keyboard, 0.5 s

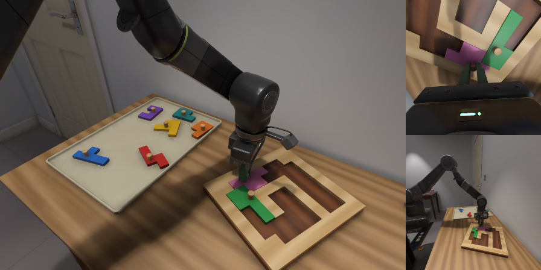R 99 468 457, -1 100 1, -48 0 -88, 14. Base. Camera 513, -1 60 80, 100 2 0

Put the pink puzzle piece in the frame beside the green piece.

> z18
